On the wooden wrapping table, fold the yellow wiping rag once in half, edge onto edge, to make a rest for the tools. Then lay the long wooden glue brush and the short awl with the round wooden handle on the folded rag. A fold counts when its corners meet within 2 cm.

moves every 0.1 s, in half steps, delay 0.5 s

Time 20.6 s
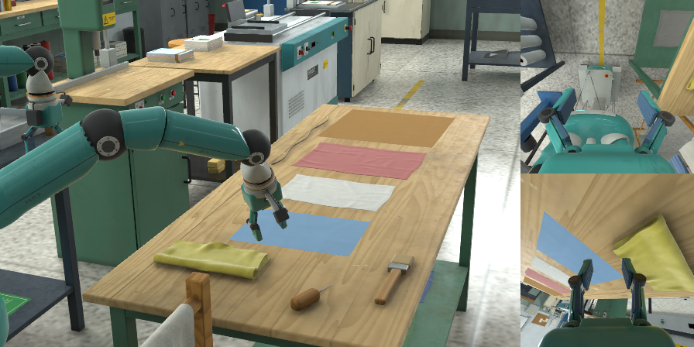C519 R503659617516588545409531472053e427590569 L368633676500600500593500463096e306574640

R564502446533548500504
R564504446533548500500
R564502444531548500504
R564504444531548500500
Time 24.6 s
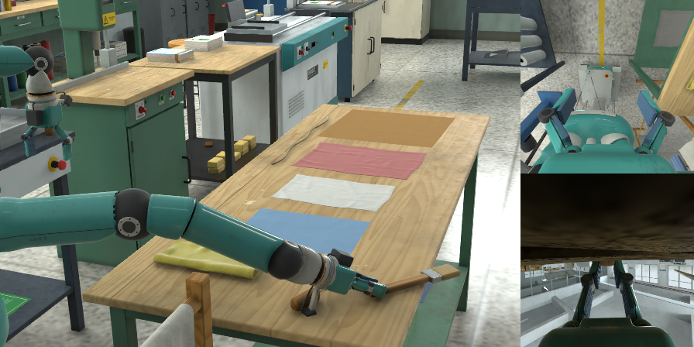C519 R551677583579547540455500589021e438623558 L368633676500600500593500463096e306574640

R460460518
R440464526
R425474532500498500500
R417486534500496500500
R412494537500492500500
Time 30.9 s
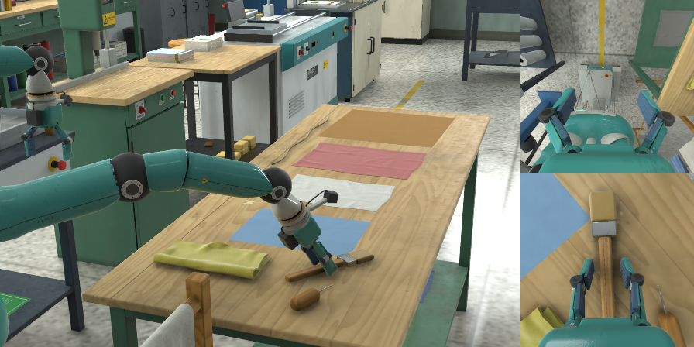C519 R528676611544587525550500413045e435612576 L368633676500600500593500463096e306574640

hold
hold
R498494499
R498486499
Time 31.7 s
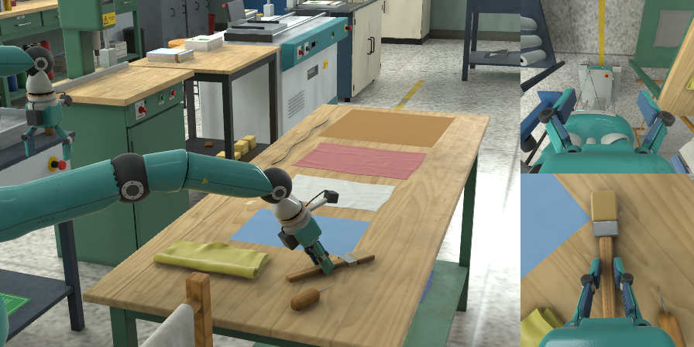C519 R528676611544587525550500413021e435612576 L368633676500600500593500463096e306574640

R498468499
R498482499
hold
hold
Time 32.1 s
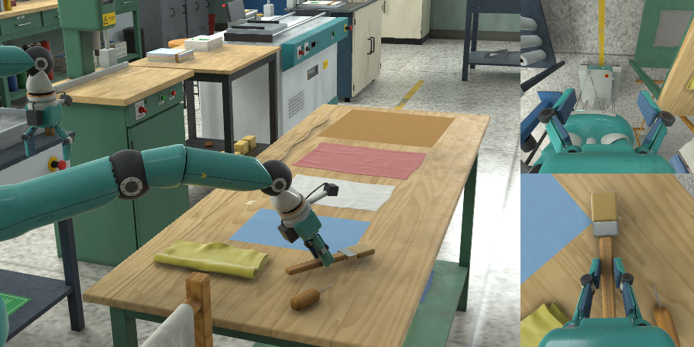C519 R528670611544587525550500413022e434610576 L368633676500600500593500463096e306574640

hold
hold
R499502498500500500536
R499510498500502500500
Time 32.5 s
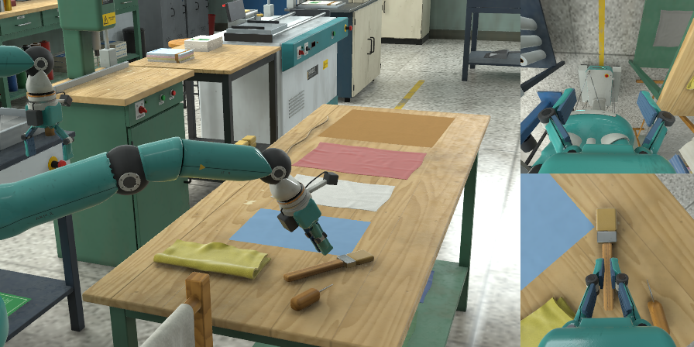C519 R528666611544587525550499413010e434608576 L368633676500600500593500463096e306574640

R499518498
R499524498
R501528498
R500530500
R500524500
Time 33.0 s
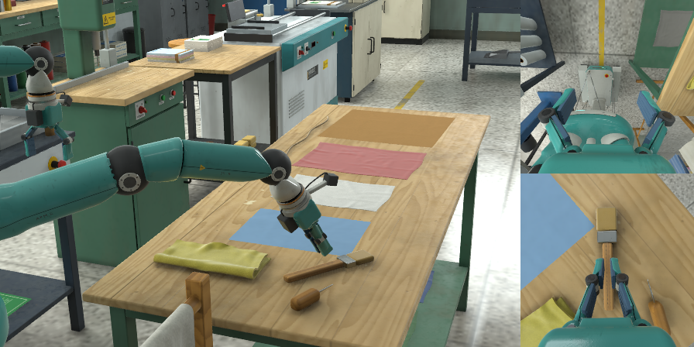C519 R527667611544587524549500413012e434608576 L368633676500600500593500463096e306574640

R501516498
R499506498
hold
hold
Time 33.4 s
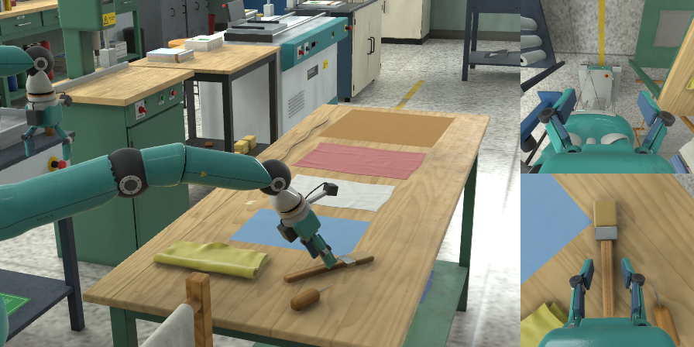C519 R527674611544587524549500413046e434610576 L368633676500600500593500463096e306574640

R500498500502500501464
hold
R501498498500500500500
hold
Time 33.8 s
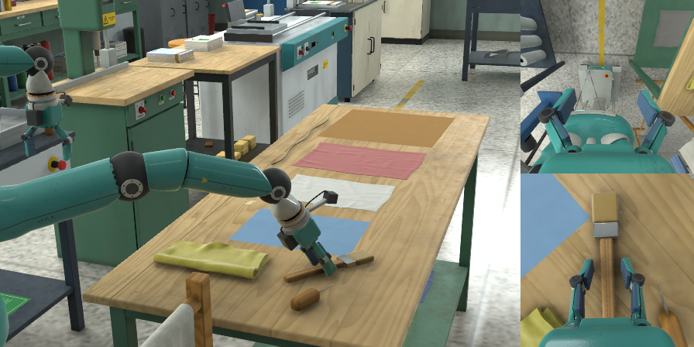C519 R527676611544587524549499413046e434611576 L368633676500600500593500463096e306574640

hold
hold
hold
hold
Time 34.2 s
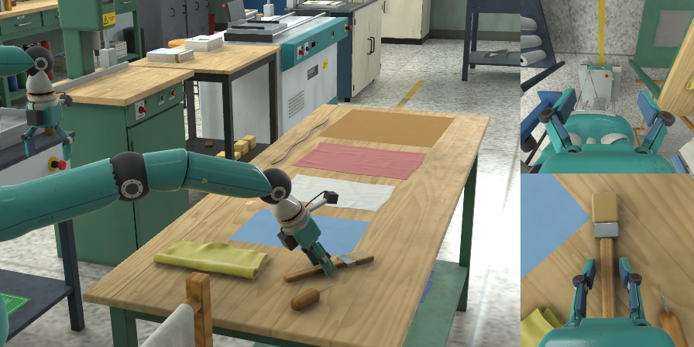C519 R527676611544587525549500413028e435612576 L368633676500600500593500463096e306574640

R498496499
R498488499
R500476500
R501464498
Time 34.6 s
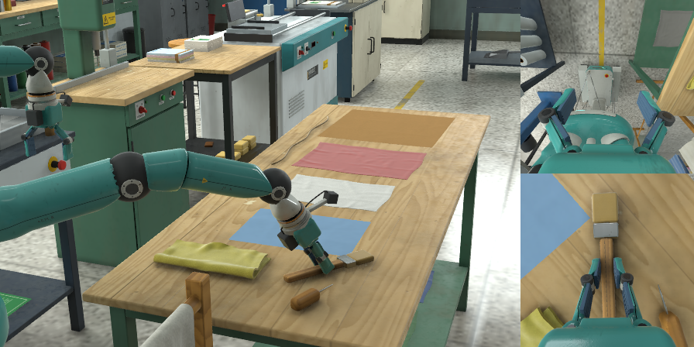C519 R527676611544586525549500413021e435612576 L368633676500600500593500463096e306574640

R499460498
R498460499
R500468500
R500482500
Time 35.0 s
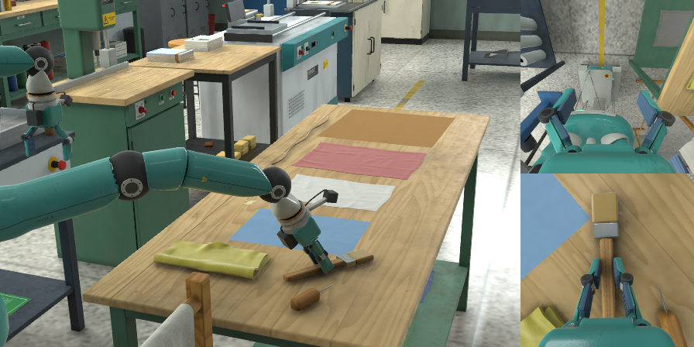C519 R527674611544587525549500413021e434611576 L368633676500600500593500463096e306574640

hold
R500496500
hold
R496496499500502500500
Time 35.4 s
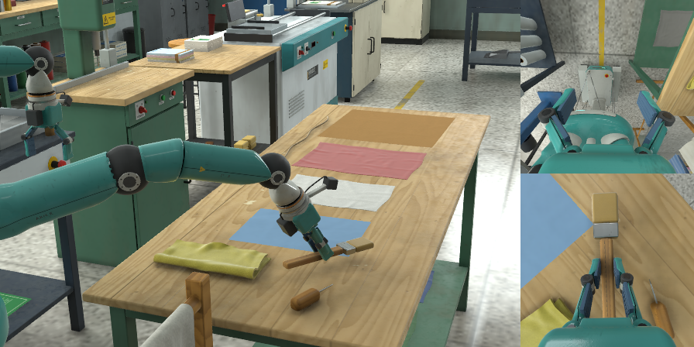C519 R527667611544587525549500413021e434608576 L368633676500600500593500463096e306574640

R480492505500508500500
R461486515500516500500
R438482523500526500500
R425482526500532500500
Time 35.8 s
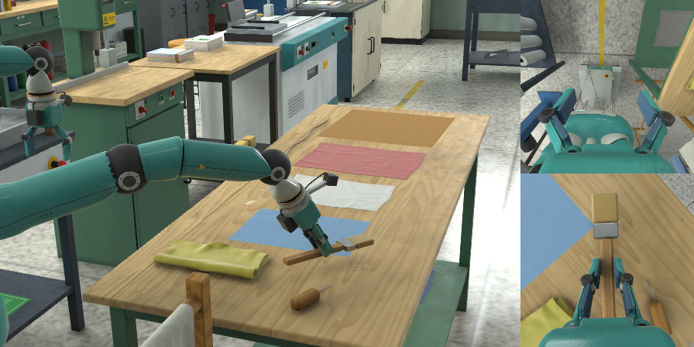C519 R527666611544587525549500413021e433608576 L368633676500600500593500463096e306574640

R421480527500534500500
R421480527499534502500
R420484529499534502500
R420488529501536502500
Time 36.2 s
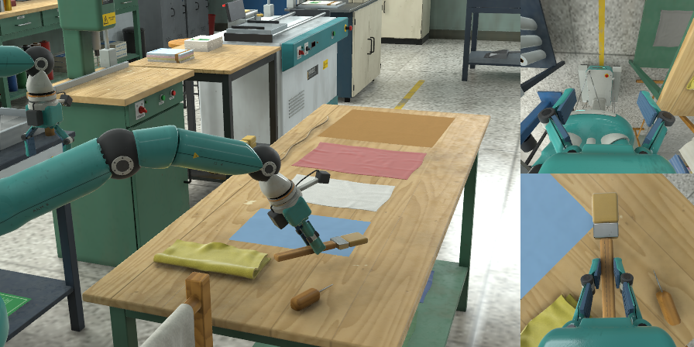C519 R520665614546586519538500408021e428595576 L368633676500600500593500463096e306574640

R423494525502536501500
R425500526500536500500
R425506526500536500500
R425510526499536502500
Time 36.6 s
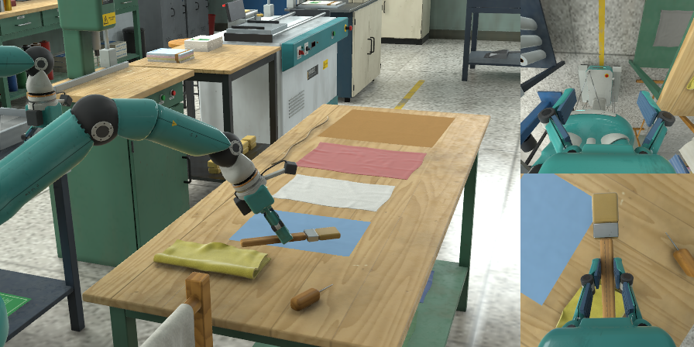C519 R502661621550586507514500401021e419582579 L368633676500600500593500463096e306574640

R425510526499534502500
R427512524500534500500
R436518523500530500500
R445528519502522501500
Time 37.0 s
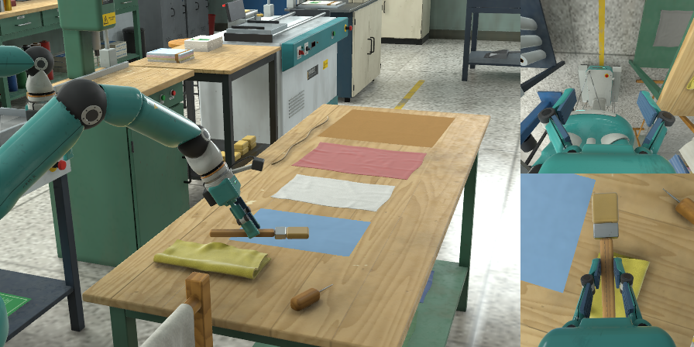C519 R486661627550586494487500401021e413577584 L368633676500600500593500463096e306574640

R464536511502512501500
R480538505
R493530502
R498520499499500502514
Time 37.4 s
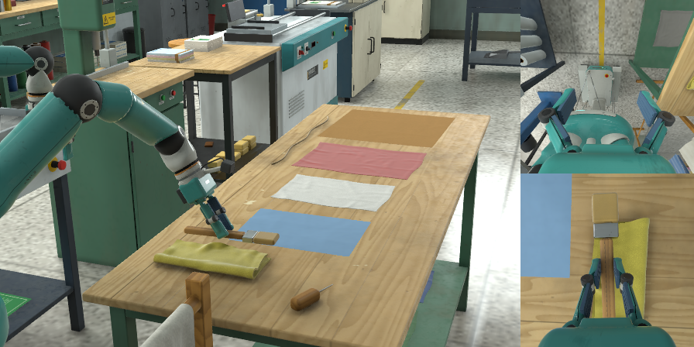C519 R470665633547586481464500407021e410577591 L368633676500600500593500463096e306574640

hold
hold
hold
hold
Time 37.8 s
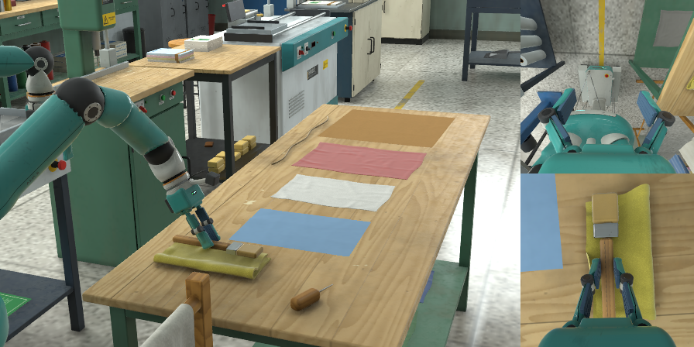C519 R465673635546586479459500409021e411580595 L368633676500600500593500463096e306574640

hold
hold
hold
R496480501
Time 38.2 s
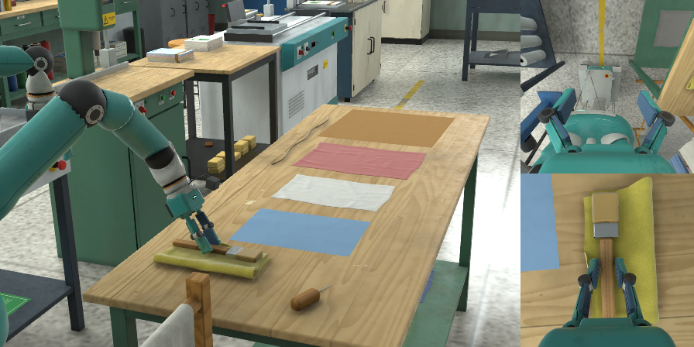C519 R465674635545587479459500409035e411581595 L368633676500600500593500463096e306574640

R494460500
R498450491500496500500
R508452479500492500503
R522464462499482502500
R536478448498470506503
R546490435498464506500
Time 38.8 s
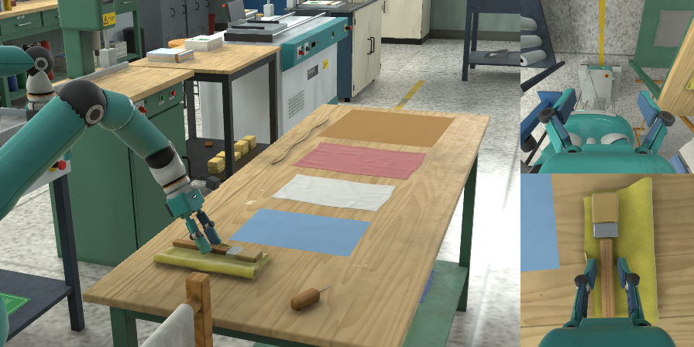C519 R465671635545587479459500409035e410579594 L368633676500600500593500463096e306574640

R549494432498464506500
R547496430498464506500
R547496430498464506504
R549496430501464504500
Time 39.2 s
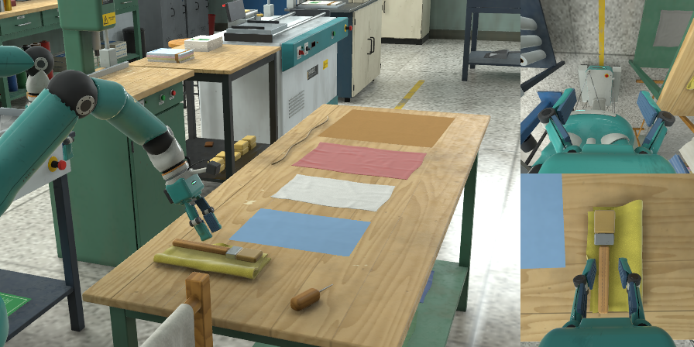C519 R468663629546587484468499405039e409573585 L368633676500600500593500463096e306574640

R549494430499464504500
R550494428498462506500
R550496428498462506503
R549496430499462504500
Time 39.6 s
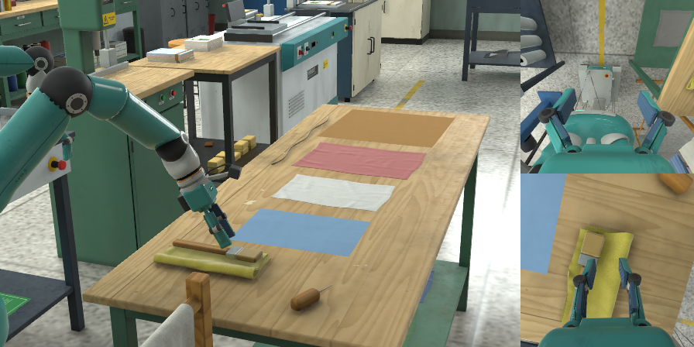C519 R478662614545589496495497400040e410570573 L368633676500600500593500463096e306574640

R547496430497462503500
R547496430497464505500
R547498430498464506504
R547498432498462506500
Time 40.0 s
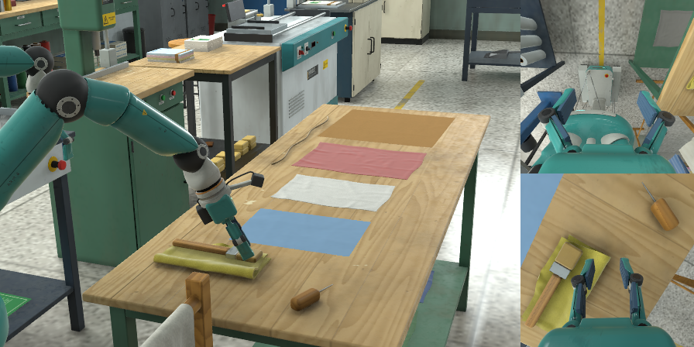C519 R489662599540591507523498403044e412571564 L368633676500600500593500463096e306574640

R546496434499464504500
R537496446499470504500
R524498463499480502500
R511498482500490500500
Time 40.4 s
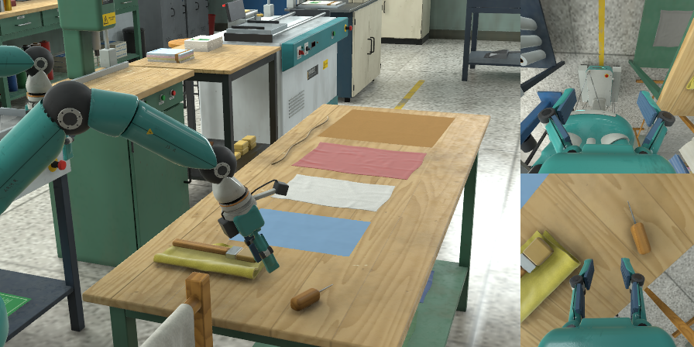C519 R499662583534593516548498412047e418577558 L368633676500600500593500463096e306574640

R503498495
hold
hold
R511510507
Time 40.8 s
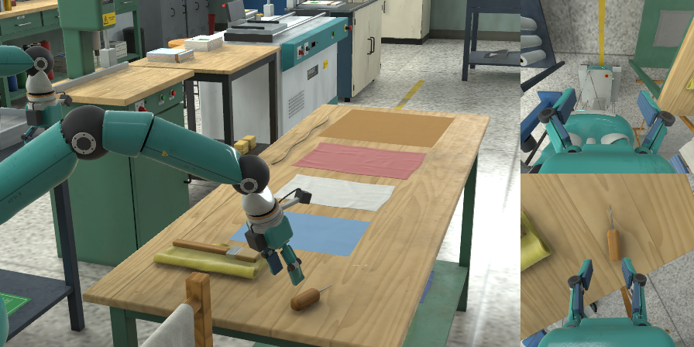C519 R508661571525594524568500427050e425587553 L368633675500600500593500463096e306574640

R521522516
R527536524
R529542524
R522542518
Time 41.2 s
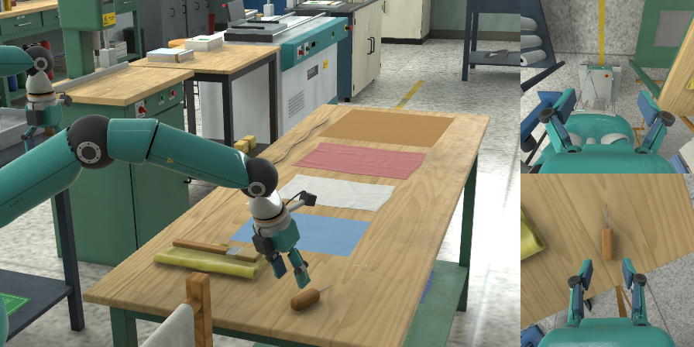C519 R509661569525594524570500428050e425587553 L368633676500600500593500463096e306574640

R514538510500500500500
R507528504
R501520502
R502508501
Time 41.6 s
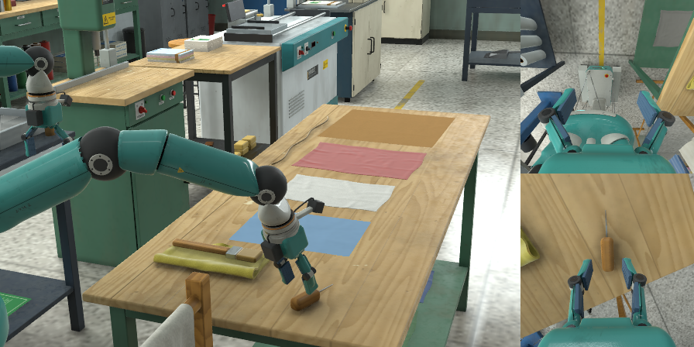C519 R515669574524594524570500428050e431596556 L368633676500600500593500463096e306574640

R500502500
hold
R498496499500500500466
hold
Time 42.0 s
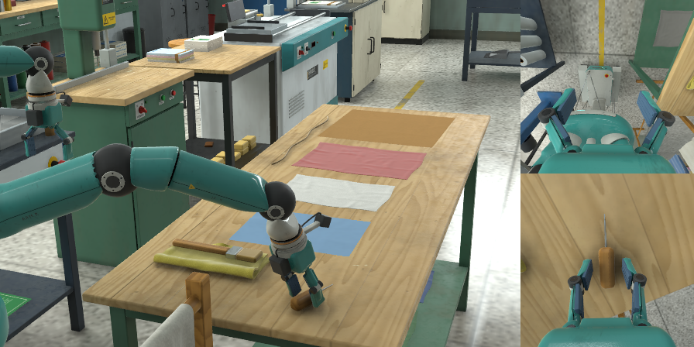C519 R517676575524594524570500428050e433602557 L368633676500600500593500463096e306574640

hold
R501498498
hold
hold
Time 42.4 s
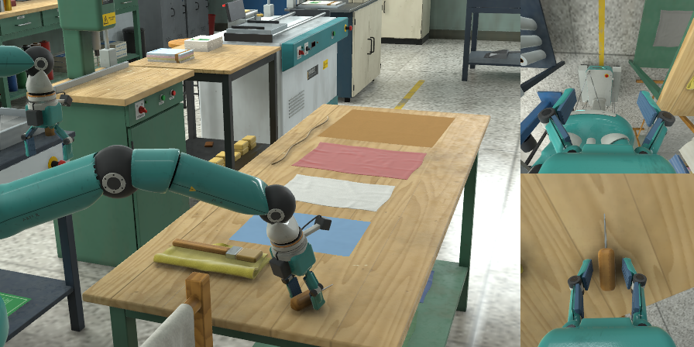C519 R517676575524594524570500428050e433602557 L368633676500600500593500463096e306574640

hold
hold
hold
R500488500
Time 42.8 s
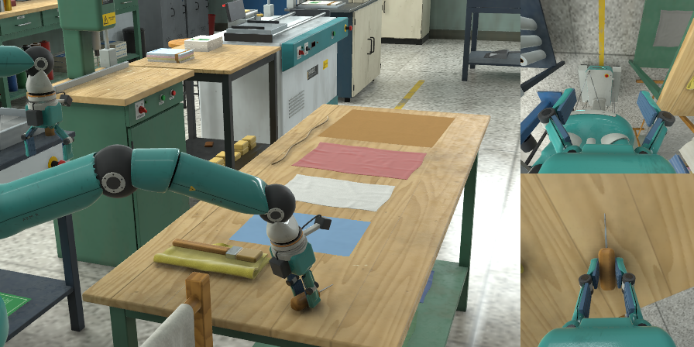C519 R517676575524594524570500428025e433602557 L368633676500600500593500463096e306574640

R500478500
R500466500
R498460499
R498460499
R500468500
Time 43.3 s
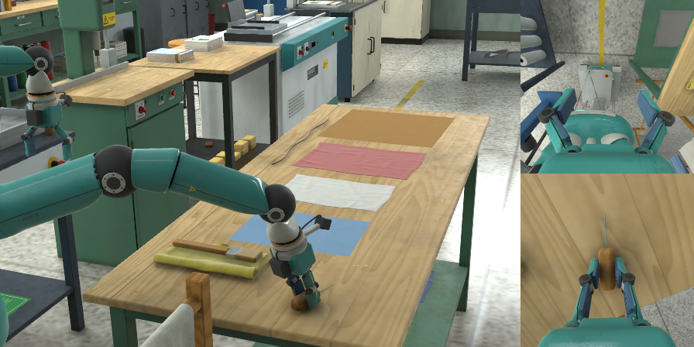C519 R517676575524594524570500428025e433602557 L368633676500600500593500463096e306574640

R500482500
hold
hold
R484494512500510500500
